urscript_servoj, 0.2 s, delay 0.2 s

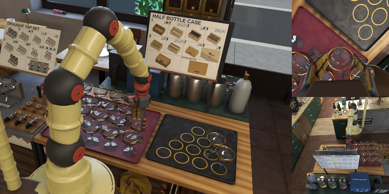R joints 19 6 33 103 0 38 36, 490 -158 119, 0 0 -100, -82 -57 0, 88. Torso joints 259. Camera -522 -349 944, 83 14 -54, 21 -98 7
servoj([0.3330, 0.1032, 0.5812, 1.7966, -0.0004, 0.6598, 0.6344])
rq_move(85)
set_torso([0.259])

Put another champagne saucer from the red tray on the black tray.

servoj([0.3635, 0.0914, 0.5591, 1.7870, 0.0006, 0.7030, 0.6033])
rq_move(93)
